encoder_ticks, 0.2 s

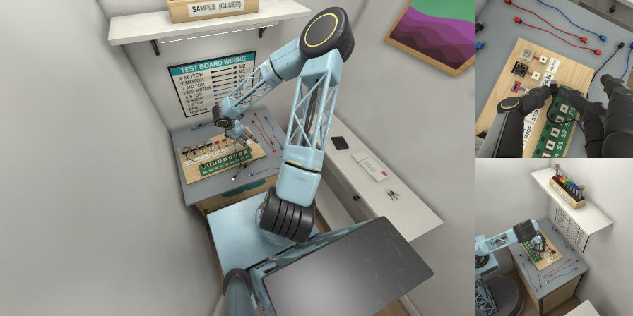R joints 42 51 56 127 -89 67 -126, 596 -88 132, 12 -45 -88, -93 -36 6, 9, tips 0 -17 175, 30 94 176, 0 15 178, -30 95 176. Torso joints 614. Base. Camera 5 177 901, 50 -20 -84, -37 -93 0
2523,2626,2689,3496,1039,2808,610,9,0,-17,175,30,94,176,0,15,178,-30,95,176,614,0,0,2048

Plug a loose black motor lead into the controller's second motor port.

2519,2640,2717,3475,1067,2795,567,0,0,-1,168,30,95,176,0,-11,165,-30,95,176,613,0,0,2048
